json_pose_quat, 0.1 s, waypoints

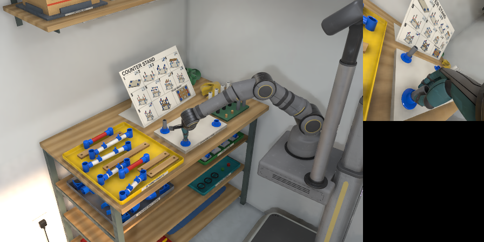R 525 227 66, 4 -5 -100, 62 -78 6, 14, tips 13 27 104, 18 54 105, 4 53 105. Base. Camera -292 1342 1097, 50 -66 -57, -80 -60 0
{"arm": {"position": [0.525, 0.227, 0.066], "rotation": [0.029, 0.944, 0.329, 0.013], "gripper": 0.014, "thumb": [0.013, 0.027, 0.104], "index": [0.018, 0.054, 0.105], "middle": [0.004, 0.053, 0.105]}, "base": [0.000, 0.000, 0.000]}

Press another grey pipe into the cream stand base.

{"arm": {"position": [0.525, 0.227, 0.064], "rotation": [0.026, 0.944, 0.330, 0.011], "gripper": 0.001, "thumb": [0.013, 0.031, 0.103], "index": [0.018, 0.051, 0.104], "middle": [0.004, 0.051, 0.105]}}
